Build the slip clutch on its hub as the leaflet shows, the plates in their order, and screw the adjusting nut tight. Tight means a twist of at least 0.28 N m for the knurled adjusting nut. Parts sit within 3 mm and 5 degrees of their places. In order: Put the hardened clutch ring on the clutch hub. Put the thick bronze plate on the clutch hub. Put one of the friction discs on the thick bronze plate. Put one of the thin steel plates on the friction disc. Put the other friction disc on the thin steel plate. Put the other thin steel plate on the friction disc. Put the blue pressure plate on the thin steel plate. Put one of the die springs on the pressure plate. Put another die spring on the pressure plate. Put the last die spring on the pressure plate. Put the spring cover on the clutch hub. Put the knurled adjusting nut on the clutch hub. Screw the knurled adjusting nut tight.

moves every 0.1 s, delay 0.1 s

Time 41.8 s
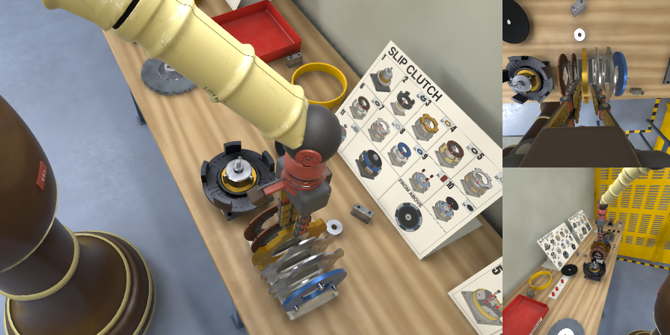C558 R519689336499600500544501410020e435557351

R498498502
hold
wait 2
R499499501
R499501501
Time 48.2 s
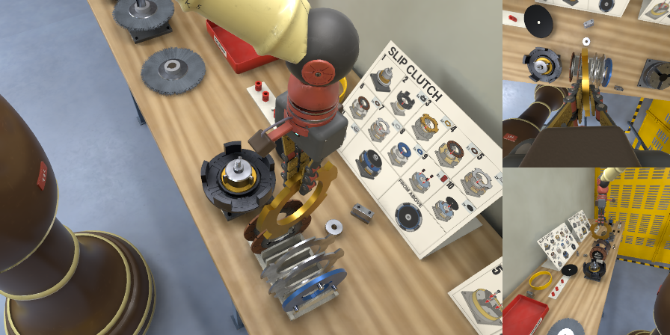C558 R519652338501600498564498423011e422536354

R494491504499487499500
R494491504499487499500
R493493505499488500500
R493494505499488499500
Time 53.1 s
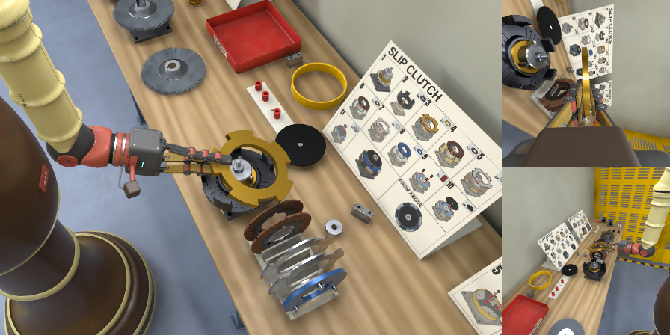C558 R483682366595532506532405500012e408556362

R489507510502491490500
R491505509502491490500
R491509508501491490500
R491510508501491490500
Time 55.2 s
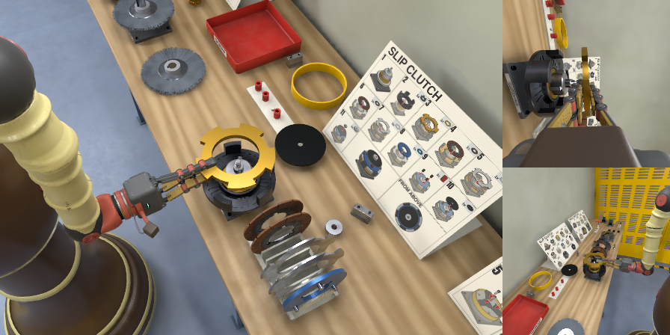C558 R475703376589501546501400500012e416598343

R501505498
R500506499500500499500
R499507500500500500500
R500507500500500500500
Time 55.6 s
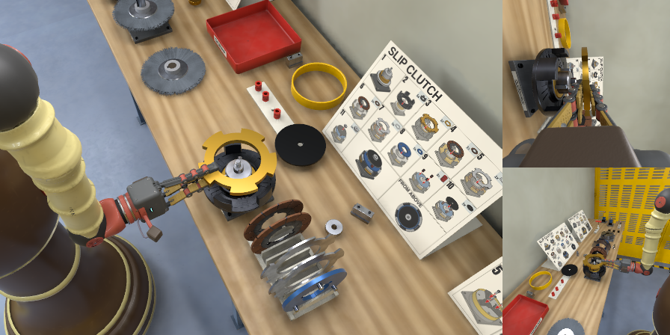C558 R476707376588504547504400501012e416600341

R499507500500500499500
R499504499500500499500
R499502500
R499500500501500498500
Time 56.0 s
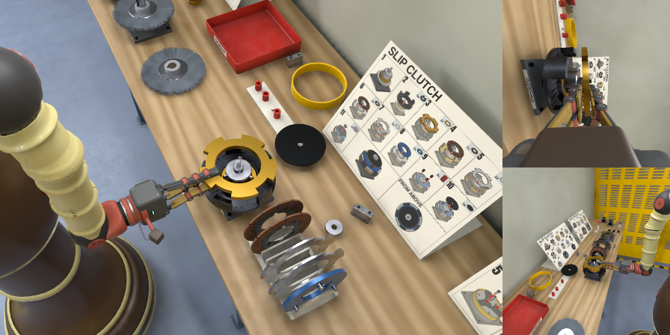C558 R476711376588507547507400503012e417602341

hold
R499496500502500497500
hold
hold
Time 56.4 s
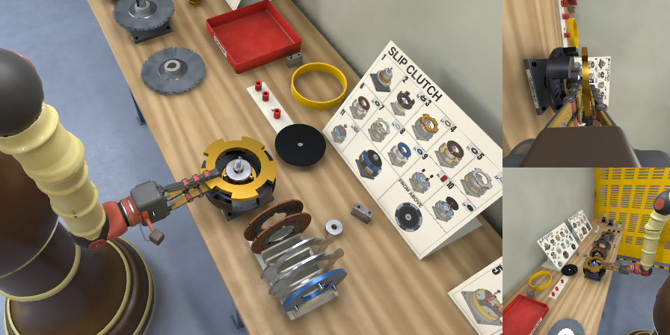C558 R476712376588508547507400502012e417603341

R499496500502500497500
R499497501
R499498501
R500499501
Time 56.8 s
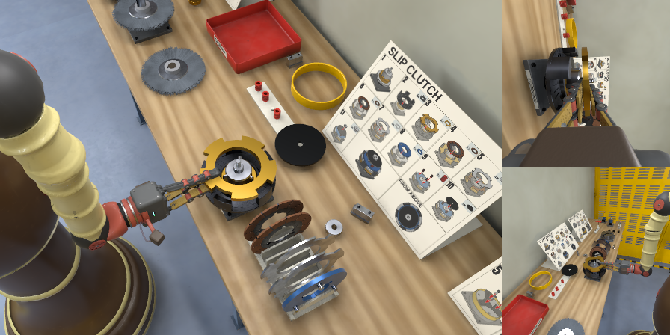C558 R476712376588507547507400502012e417603341

R500500500
R499501500
R498501500
R498501500
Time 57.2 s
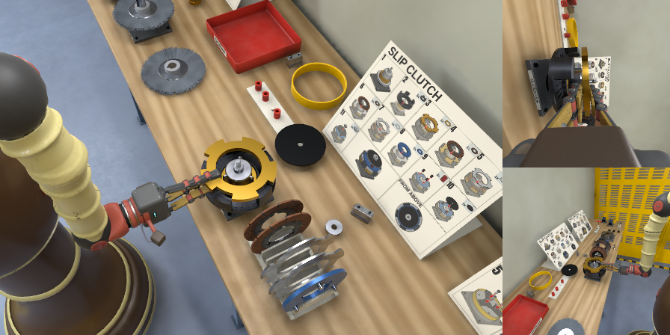C558 R476714376588507547507400502012e417605341

R499501500
R500501500
R500501500
R499501500
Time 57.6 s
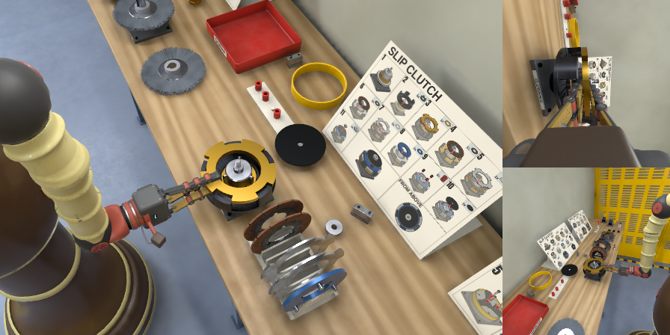C558 R476716376588507547507400502012e418607341

R498501501
R498501501
R499501500
R499501499
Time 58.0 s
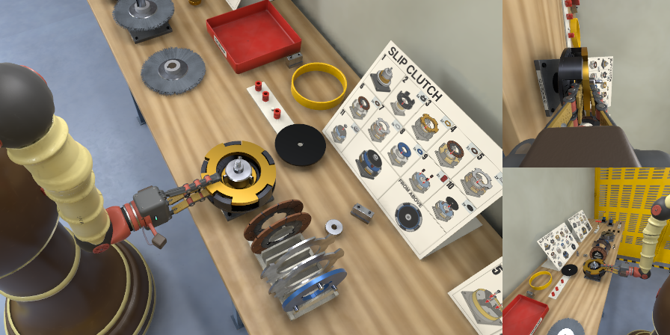C558 R476718376588507547507400502012e418610341

R499501500
R499500500
R499499500
R499499500
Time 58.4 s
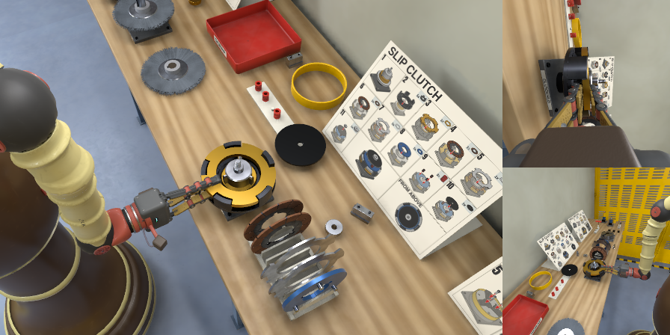C558 R476720376588507547507400502012e418611341

hold
R499497500
hold
hold
R500498500500500500514
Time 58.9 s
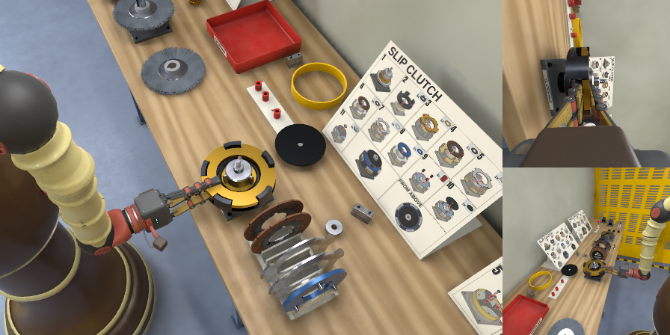C558 R476721376588507547507400502012e418612341

R500497500500500500507
R499496500
hold
R499496500
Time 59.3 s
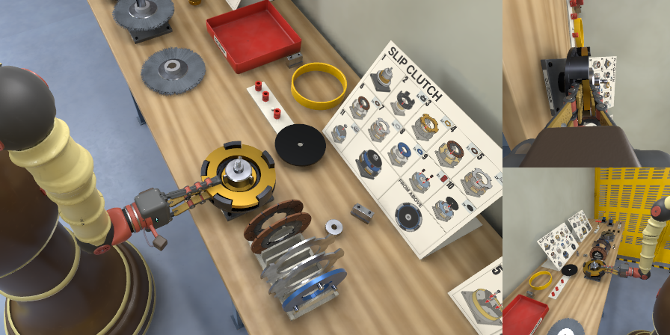C558 R476720376588509547509400503013e418610341

R499498500
R498499499
R495499498
R493499496
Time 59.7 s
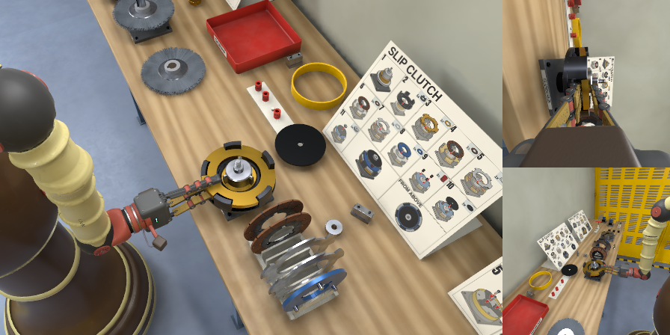C558 R476720376588507547507400502019e418611341

R491498496
R490497496
R490498497
R490498497
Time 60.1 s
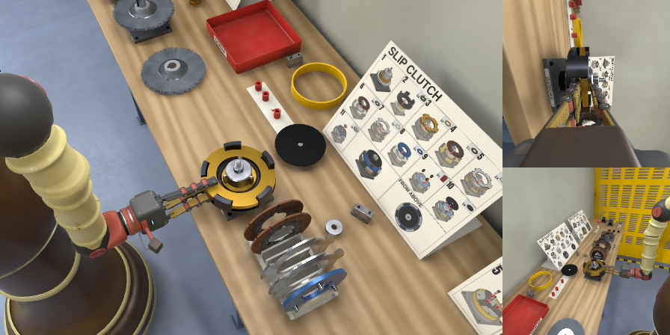C558 R473720374588507547507400502020e417611339

R491499496
R492499496
R493499496
R492499497
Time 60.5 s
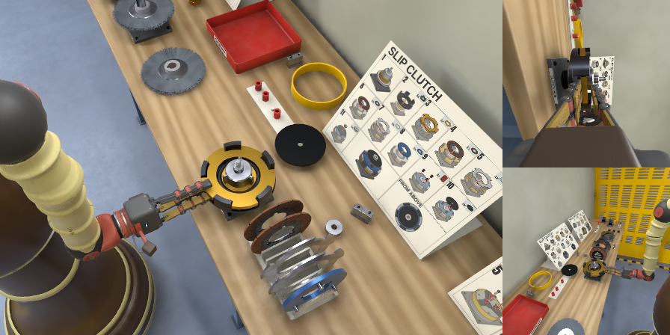C558 R470721373588507547507400502019e415612336

R492498497
R492498496
R492498496
R491497496
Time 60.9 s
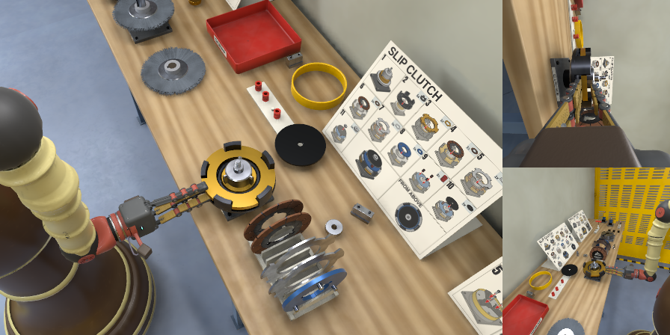C558 R467721371588507547507400502020e414613334

R491496496
R492497496
R493499497
R496499499
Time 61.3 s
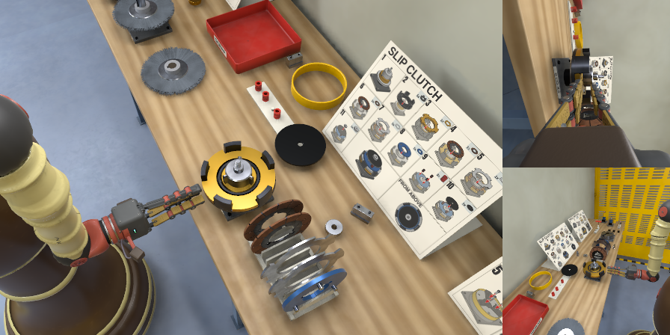C558 R464721369588507547507400502019e412612331

R498499500
hold
hold
R499490500500502501500
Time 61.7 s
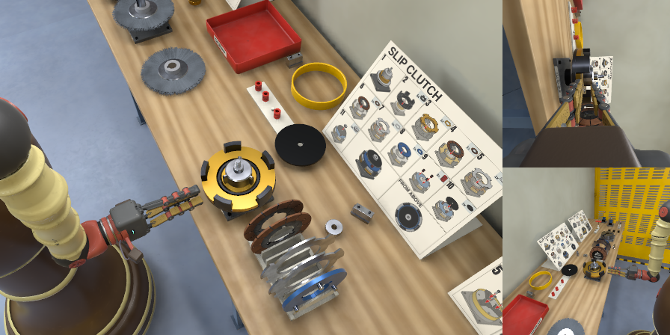C558 R464721369588507547507400502019e412613331

R500481500499505502503
R500472501498508503500
R499469502498509504500
R499479502e497473516
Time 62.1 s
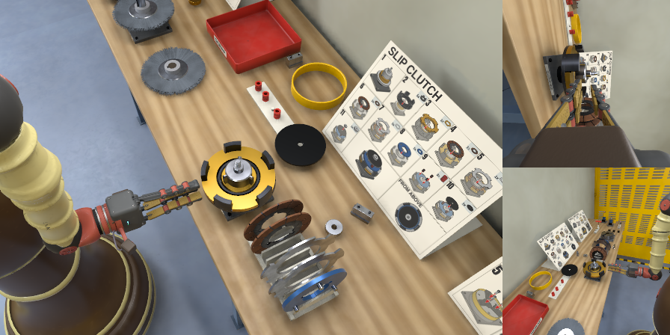C558 R464712369591511539511401503020e412604335

R499492501499502500494
hold
R500495499500501501500e490493509
R502482499499506504504e495473517
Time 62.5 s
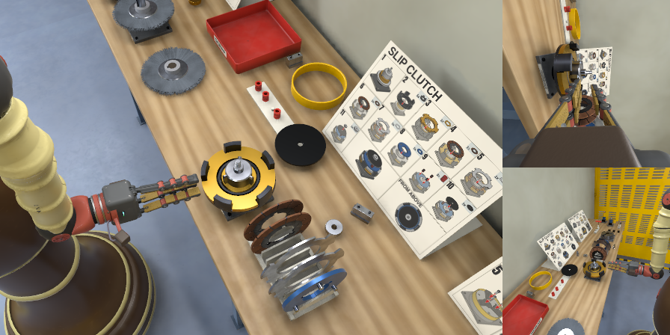C558 R464709369592514535513401503018e409596340

R503469499498510507500e506454525
R506468499497512510515
R510473498498512510500
R512476497498511510500
